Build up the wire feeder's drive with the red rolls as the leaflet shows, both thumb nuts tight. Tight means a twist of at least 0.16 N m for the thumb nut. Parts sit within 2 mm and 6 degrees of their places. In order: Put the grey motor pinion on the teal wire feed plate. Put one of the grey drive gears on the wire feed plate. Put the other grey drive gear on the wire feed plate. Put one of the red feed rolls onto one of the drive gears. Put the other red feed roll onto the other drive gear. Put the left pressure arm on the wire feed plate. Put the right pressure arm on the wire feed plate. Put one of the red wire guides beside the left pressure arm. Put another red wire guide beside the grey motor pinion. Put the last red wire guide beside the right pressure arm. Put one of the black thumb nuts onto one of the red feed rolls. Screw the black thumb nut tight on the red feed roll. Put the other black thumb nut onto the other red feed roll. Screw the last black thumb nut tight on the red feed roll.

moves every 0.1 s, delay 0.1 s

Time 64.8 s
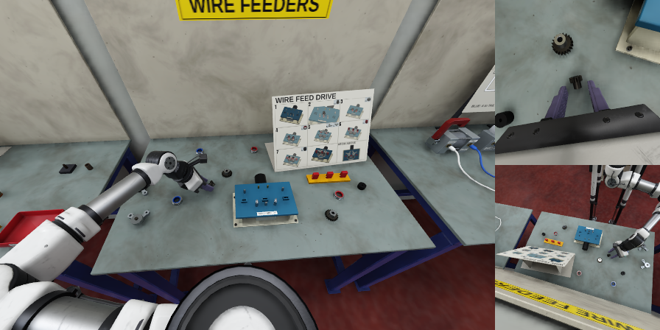C547 R461647362540586531561500421038e410583259 E496547

R501502500
hold
hold
R500501500500500500462
hold
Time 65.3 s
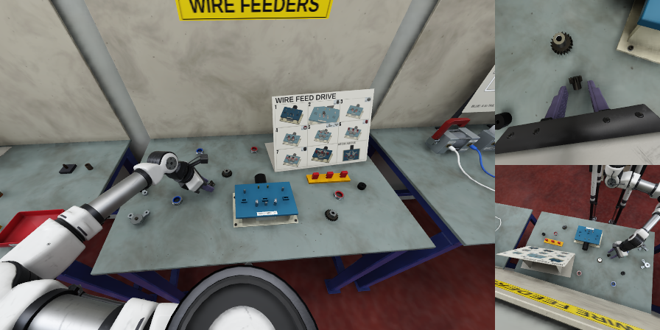C547 R461647362539587530561500421038e410583260 E496547

hold
hold
hold
hold
hold
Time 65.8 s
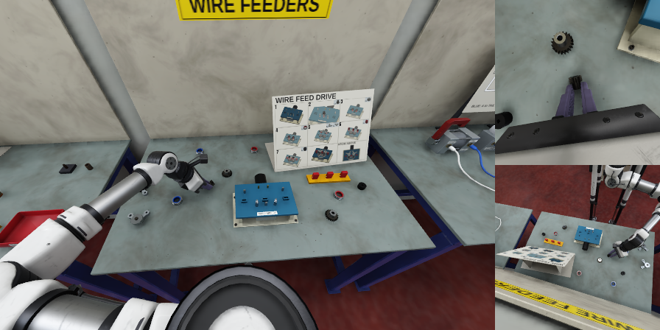C547 R461647362540587530561500421014e410583260 E496547

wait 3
R501494500
R501489500499501502500
R501488501494501509500
R501492501488500517500e508463538
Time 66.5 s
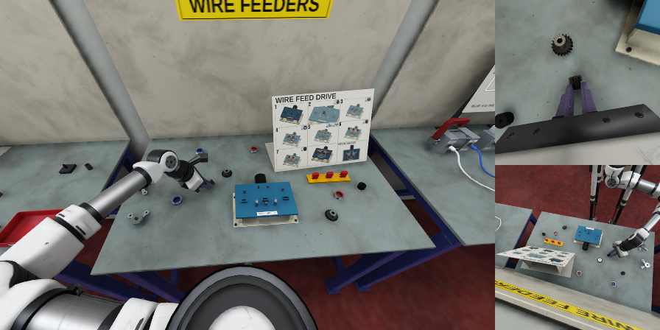C547 R462644362538588529560500420014e410578263 E496547

R501494502484500522500
R500494501482500524500
R500492500482500524500
R500491501482500524500
